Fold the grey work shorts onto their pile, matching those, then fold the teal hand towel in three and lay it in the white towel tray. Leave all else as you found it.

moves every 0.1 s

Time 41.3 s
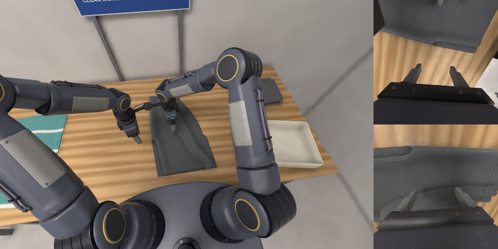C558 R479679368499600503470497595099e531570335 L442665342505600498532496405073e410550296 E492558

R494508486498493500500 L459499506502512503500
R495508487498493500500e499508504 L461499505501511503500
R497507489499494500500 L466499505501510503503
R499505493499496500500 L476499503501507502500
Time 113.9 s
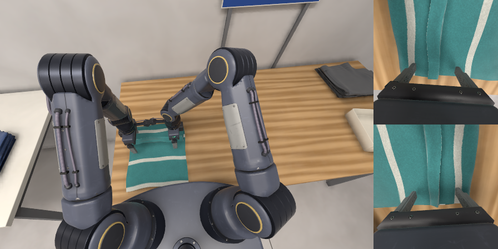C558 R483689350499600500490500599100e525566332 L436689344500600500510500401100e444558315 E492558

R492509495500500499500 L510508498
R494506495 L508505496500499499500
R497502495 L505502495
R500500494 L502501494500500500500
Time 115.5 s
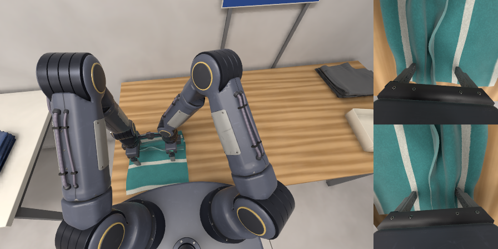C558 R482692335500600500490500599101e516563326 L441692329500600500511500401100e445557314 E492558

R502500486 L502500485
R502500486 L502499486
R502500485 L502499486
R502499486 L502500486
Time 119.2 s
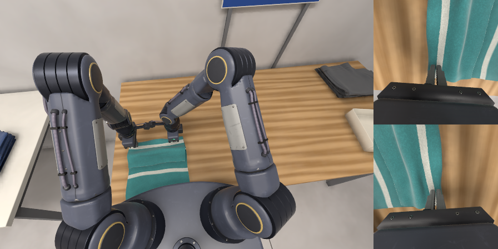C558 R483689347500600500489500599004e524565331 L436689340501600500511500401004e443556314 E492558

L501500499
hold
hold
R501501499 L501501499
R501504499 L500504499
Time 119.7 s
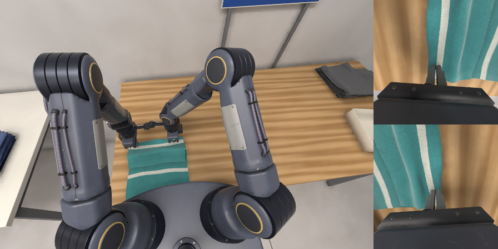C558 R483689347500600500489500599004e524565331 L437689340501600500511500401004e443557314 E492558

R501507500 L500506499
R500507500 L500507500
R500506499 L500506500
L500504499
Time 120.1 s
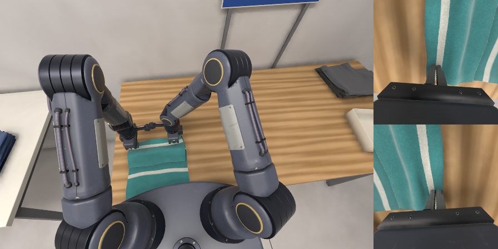C558 R483692347500600500489500599004e523567332 L436692340501600500511500401004e443559316 E492558

R501500500
R501499500
hold
R500501499
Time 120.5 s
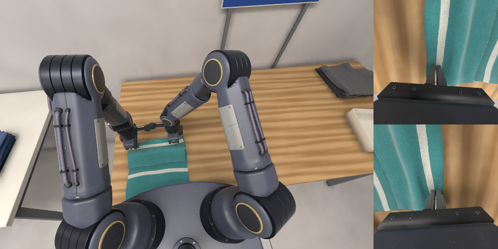C558 R483692347500600500489500599004e523567332 L436693340501600500511500401004e443559316 E492558

R500501499
hold
R500501501 L500501501
R500501503 L500501503
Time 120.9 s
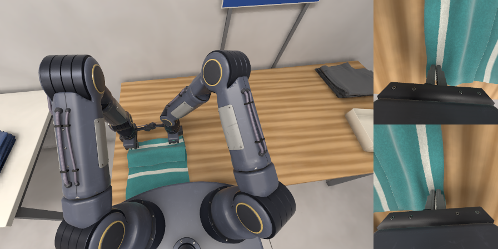C558 R483693348500600500489500599004e523568332 L436693341501600500511500401004e443560317 E492558

R500501507 L500500507
R499501511 L499500510
R499501513 L499501513
R499501515 L499501515
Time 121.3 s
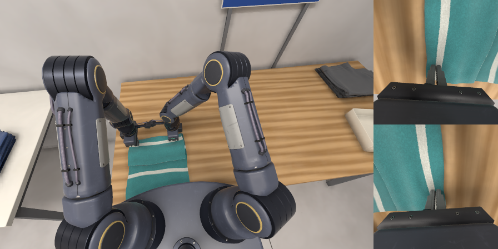C558 R483693352500600500489500599004e524570334 L436693345501600500511500401004e443561318 E492558

R499501516 L498500516
R498501516 L498501516
R498501516 L498501516
R499501517 L498501516
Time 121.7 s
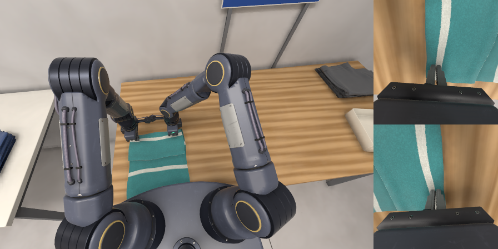C558 R482693358500600500489500599004e525573336 L435693352501600500510500401004e443563319 E492558

R499501517 L498501516
R499501516 L498501516
R498501516 L498501517
R498501516 L499501517
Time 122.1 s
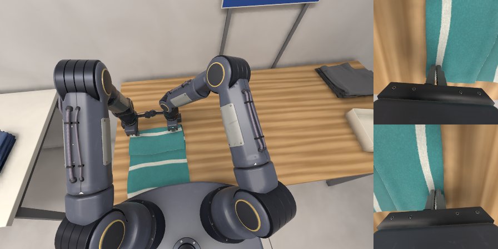C558 R482693365500600500489500599004e526576338 L434693358501600500511500401004e443566321 E492558

R499501517 L499501516
R499501517 L498500516
R499501517 L498501516
R499501516 L498501516
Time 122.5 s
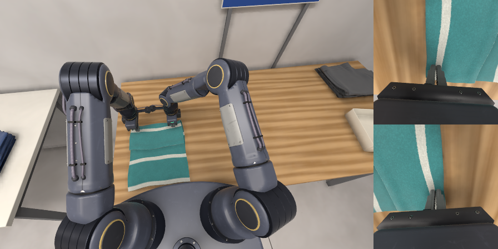C558 R481693372500600500489500599004e527580340 L434693365501600500511500401004e443569323 E492558

R498501516 L498501516
R498501517 L499501516
R499501517 L499501516
R499501515 L499501515
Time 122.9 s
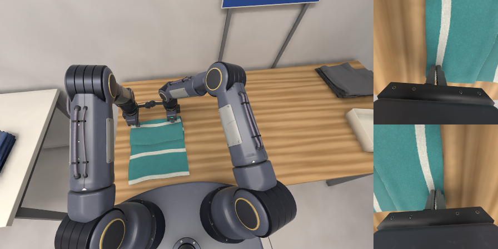C558 R480693379500600500489500599004e527584341 L433693372500600500511500401004e443572325 E492558

R499501513 L499501513
R499502510 L499501510
R500501507 L499501507
R500501505 L500501504
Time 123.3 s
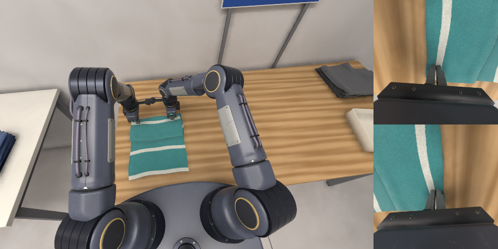C558 R479693383500600500489500599004e526587342 L433693377500600500510500401004e443575326 E492558

hold
L501501500
hold
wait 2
R501499500 L501499499
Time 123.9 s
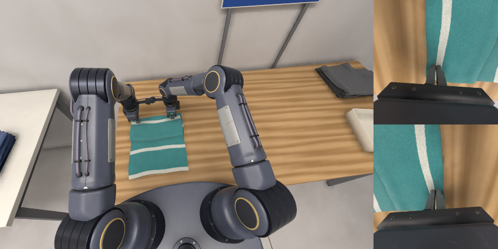C558 R479693384500600500489500599004e526587342 L432693378500600500511500401004e443575326 E492558

R501495500 L501496499
R501490499 L501490498
R501485497500501500500 L501485497500500501500
R501482494 L501482495
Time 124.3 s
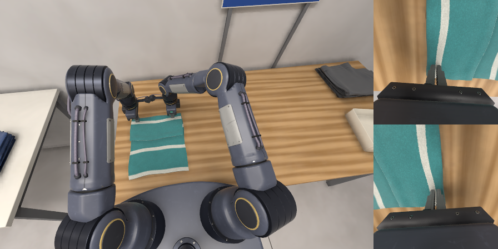C558 R480688384500600500490500599004e527584341 L433688377500600500511500401004e443572324 E492558

R502482492500500500508 L501483492499500500507
R503484488 L501484488
R504487484500500500515 L501487483500500500515
R506488477 L502488476
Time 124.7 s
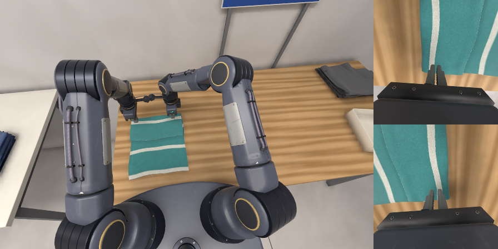C558 R481683379500600500490500599009e529577338 L433683372500600500511500401004e443566321 E492558

R507489471500500500516 L503489470500500500522
R507490465 L503490464
R508491462500500500507 L503491461500500500507e503479483
R508493461 L503493460
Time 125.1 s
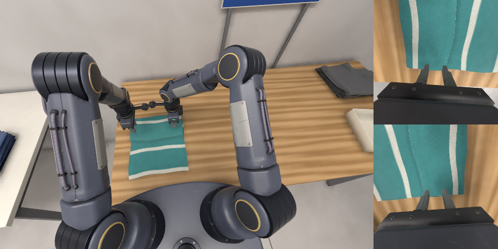C558 R484678364500600501490499599032e532567333 L434678356500600500511500401033e443556313 E492558

R508495461500500500504 L504495460500500500503
R507497463 L503497462
R508499463 L503498462
R508501463 L503500462
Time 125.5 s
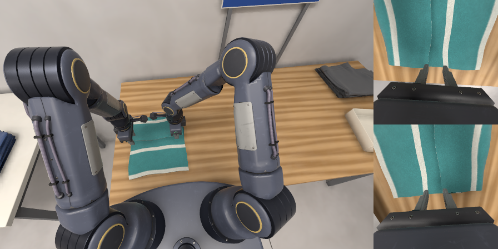C558 R487678350500600501490499599036e532558328 L435678342500600500511500401036e443549307 E492558

R507502461 L504502460
R507503460 L504503459
R507504459 L504504459
R507505460 L504506460
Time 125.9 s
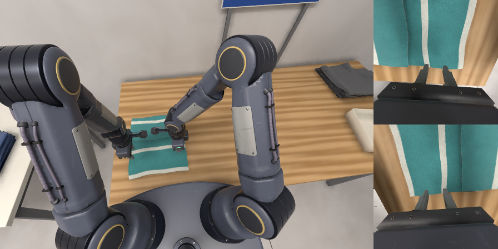C558 R490679331500600501490499599036e528553322 L437679323500600500511500401036e441545302 E492558

R507506465 L503506464
R506507471 L503506470
R504508475499500500500 L503508475
R503510481 L502510481
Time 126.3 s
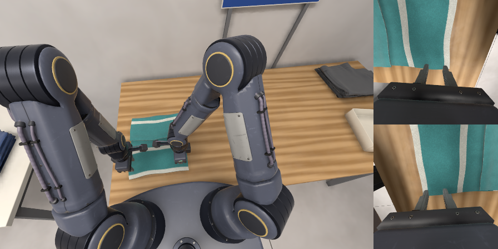C558 R492683320500600500490500599036e521551317 L438683311500600500511500401036e440546303 E492558

R503512486 L502512485
R503513489 L502513489
R501513493 L501513493
R501510496 L500510496
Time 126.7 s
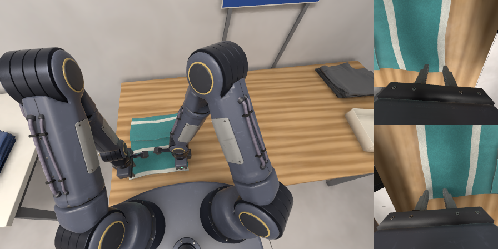C558 R493688316500600500490500599036e513554316 L438688308500600500511500401036e438551308 E492558

R501506498 L501506498
L501502499
hold
hold
R500502499 L500502499
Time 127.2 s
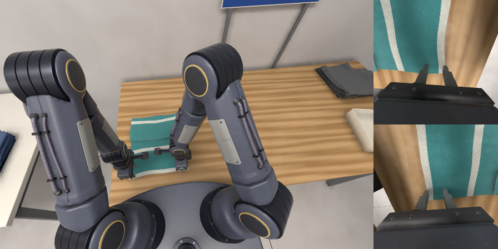C558 R493689316500600500490500599036e512555316 L438689307500600500511500401036e438552310 E492558

R500506499 L500505498
R500508499 L501508498
R501509499 L501509498
R501508499 L501507499
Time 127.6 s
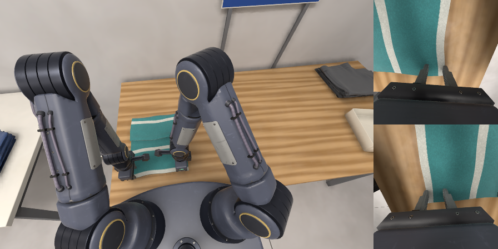C558 R493693316500600500490500599036e508557316 L438693307500600500511500401036e437556313 E492558

R500505500 L500504499
R500502500 L501502499
hold
R501502499
L500502499
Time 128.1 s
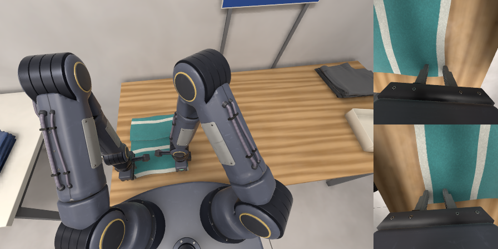C558 R493694316500600500490500599036e507558316 L438694307500600500511500401036e437557314 E492558

hold
L501501499
hold
L500501499
R500501500500500500494 L500501500499500500494
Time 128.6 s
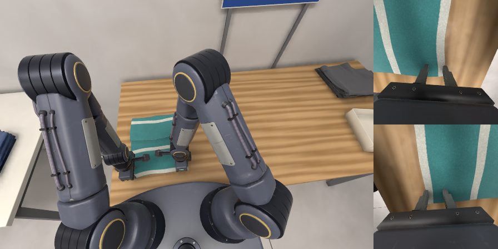C558 R493694316500600500490500599036e507558316 L438694307500600500511500401036e437557314 E492558

R500501501
R500502501500500500490 L500501501500500500490
R501502502 L500501501
R501501501500500500495 L500501501500501500495
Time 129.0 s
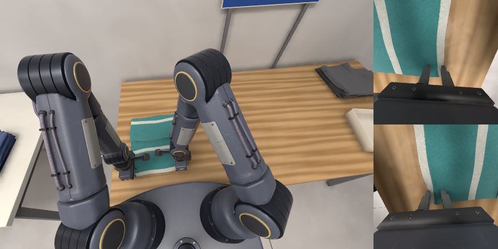C558 R492694317500600500490500599026e507558316 L438694307500600500511500401026e437557314 E492558

R501501501 L500501502
R501502501500500500496 L500501502500500501495
R501502502 L500501502
R501502501500500499495 L500502502500500500494
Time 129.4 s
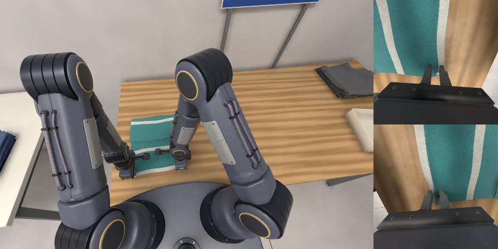C558 R492694318499600500489500599013e508558317 L438694308499600500510500401013e438557314 E492558

R501502502 L500501502
R501502501500501500496 L500501502500500500496
R501501502 L500502502
R501501501500500500497 L500501503501500500497
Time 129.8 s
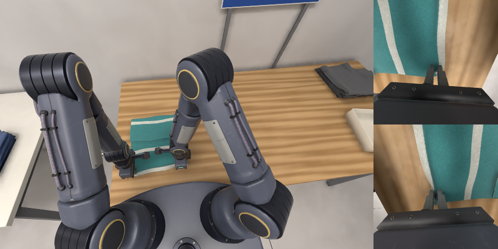C558 R492694319500600500490500600005e508558318 L438694309500600499510499401003e438557314 E492558

R501502502 L500501503
L500501502
R501502502 L500501502500500500495
L499502502
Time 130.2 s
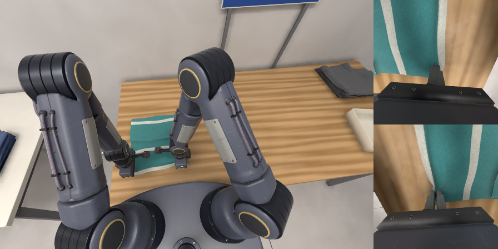C558 R492694319500600500490500599005e509559318 L438693310500600500510500401000e437557314 E492558

R501501501500500500490
L500501501
hold
R502502500
hold
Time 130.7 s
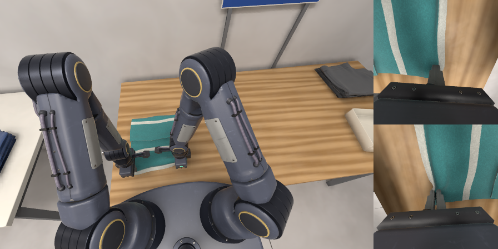C558 R492694319499600500490500599004e510559319 L438694310500600499510499401000e437557314 E492558

hold
L500498499500500500514
L499496500
L500493499501500501500
L501491499501500501528
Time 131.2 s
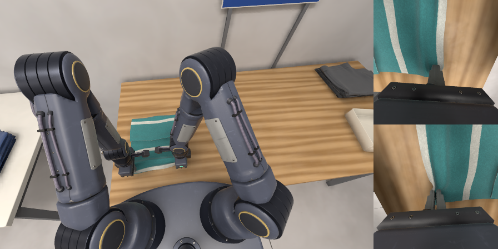C558 R492694319499600500490500599004e510559319 L438692311500600499510499401000e438555313 E492558

L502490498
L502491499500500500525
L502494498
L503496498500500500506
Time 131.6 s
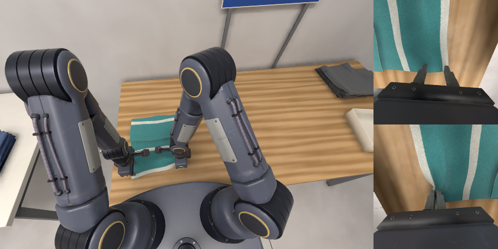C558 R492694319499600500490500599004e510559319 L438689310500600500510500401043e439552309 E492558

L503497498
hold
hold
hold
L502502499
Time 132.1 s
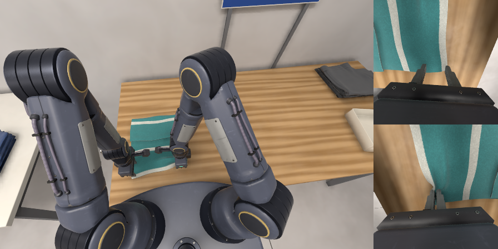C558 R492694319499600500490500599004e510559319 L439688310500600500510500401048e440551309 E492558

L504507500
L505511500
L505511501
L504509500
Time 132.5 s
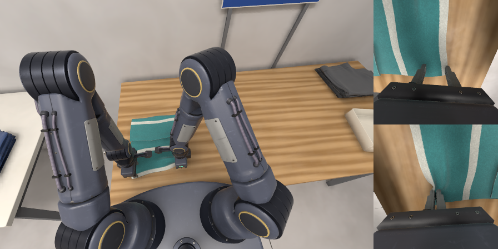C558 R492694319499600500490500599004e510559319 L441692310500600500510500401048e441555313 E492558

L502505500
L501503500
L501502499
L501502499
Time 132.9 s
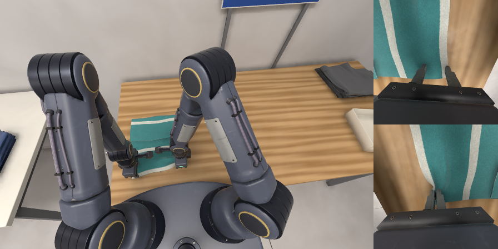C558 R492694319499600500490500599004e510559319 L441694310500600500510500401048e441557315 E492558

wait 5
L501502499
hold
L501502500500500500494
hold
L501501501500500500490
L500502502
L500502503501500500490
